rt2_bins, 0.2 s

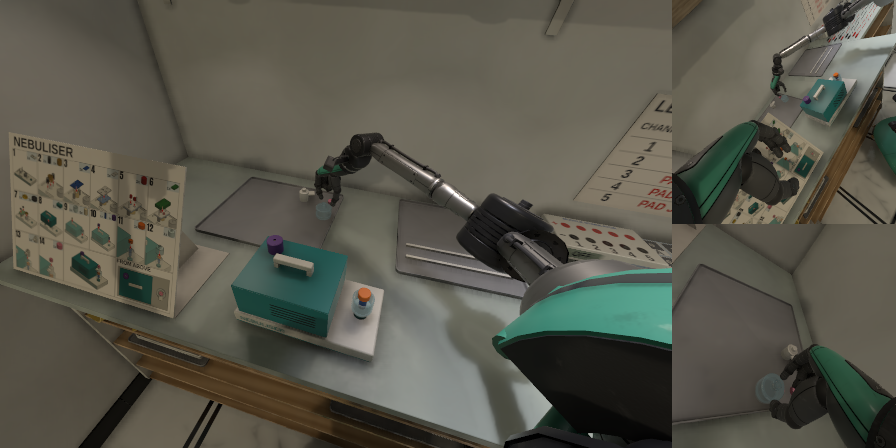R 669 -359 895, 0 1 -100, 96 26 0, 20, tips 15 22 124, 16 71 126, 7 44 74, -10 40 66, -21 39 60. L 494 194 1178, -2 0 -100, -31 95 1, 38, tips 15 -20 124, 24 -73 125, 6 -73 125, -10 -40 66, -22 -39 59. Base. Head -31 33. Camera 131 -45 1308, 65 -43 -63, -50 -86 6

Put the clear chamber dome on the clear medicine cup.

0 136 130 121 127 127 128 167 128 119 128 127 137 127 128 128 128 128 128 128 128 128 128 128 128 128 128 128 128 154 128 128 128 128 128 128 128 128 128 128 128 128 128 128 128 128 128 128 128 128
